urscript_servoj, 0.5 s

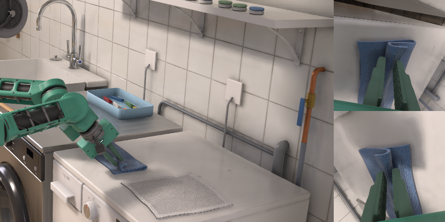R joints -20 -55 47 98 144 65 102, 398 -161 18, 64 -5 -77, -77 6 -64, 12. L joints -42 -43 58 77 134 72 114, 410 -7 19, 64 -5 -77, 77 -6 64, 15. Torso joints 362. Base. Camera -405 -1518 669, 56 78 -29, 82 -56 7
servoj([-0.3415, -0.9617, 0.8289, 1.7184, 2.5108, 1.1266, 1.7867]) # right
rq_move(226) # right
servoj([-0.7307, -0.7525, 1.0193, 1.3374, 2.3334, 1.2591, 1.9819]) # left
rq_move(218) # left
set_torso([0.362])
set_base([0.000, 0.000, 0.0000])

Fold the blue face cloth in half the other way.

servoj([-0.2611, -0.8611, 1.0098, 1.5552, 2.5284, 1.6956, 1.3963]) # right
rq_move(195) # right
servoj([-0.6381, -0.6327, 1.1489, 1.1690, 2.4594, 1.7125, 1.6082]) # left
rq_move(196) # left
